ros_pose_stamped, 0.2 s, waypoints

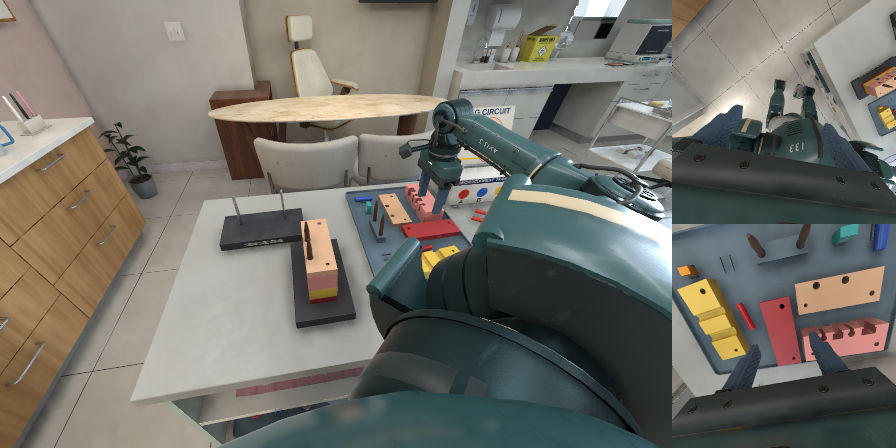R 237 -652 991, 0 0 -100, 77 -64 0, 68. L 257 131 1387, 0 0 -100, 0 -100 0, 110. Base. Head -52 40. Camera 82 -67 1378, 47 -60 -64, -79 -62 0
right_pose: {position: {x: 0.2374, y: -0.6517, z: 0.9912}, orientation: {x: -0.905, y: -0.425, z: 0.000, w: 0.002}}
right_gripper: {position: 0.0678}
left_pose: {position: {x: 0.2570, y: 0.1307, z: 1.3874}, orientation: {x: 1.000, y: 0.001, z: 0.000, w: 0.001}}
left_gripper: {position: 0.1100}
base: {forward: 0.0000, left: 0.0000, turn_left: 0.000}
head: {pan: -0.906, tilt: 0.697}

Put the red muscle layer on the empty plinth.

right_pose: {position: {x: 0.2332, y: -0.6555, z: 0.9772}, orientation: {x: -0.905, y: -0.424, z: 0.000, w: 0.000}}
left_pose: {position: {x: 0.2570, y: 0.1308, z: 1.3874}, orientation: {x: 1.000, y: 0.001, z: 0.000, w: 0.001}}
base: {forward: 0.0000, left: 0.0001, turn_left: 0.000}
